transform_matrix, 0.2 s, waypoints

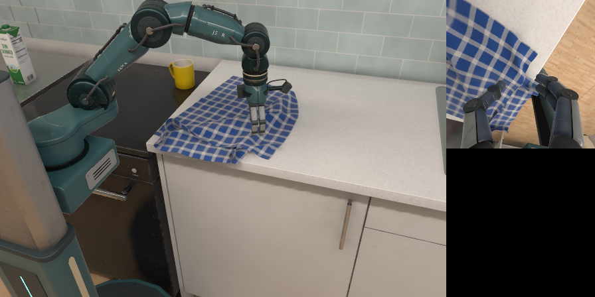R 332 -411 148, 0 -1 -100, -89 -46 0, 45, tips 0 -30 122, 10 30 123, -10 30 123. Camera -503 -665 699, 75 31 -58, 36 -93 -4
matrix: 0.461 -0.887 0.003 0.332 -0.887 -0.461 -0.007 -0.411 0.008 0.000 -1.000 0.148; gripper: 0.045; thumb: 0.000 -0.030 0.122; index: 0.010 0.030 0.123; middle: -0.010 0.030 0.123

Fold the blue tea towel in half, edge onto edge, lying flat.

matrix: 0.697 -0.717 0.005 0.321 -0.717 -0.697 -0.001 -0.345 0.004 -0.003 -1.000 0.153; gripper: 0.046
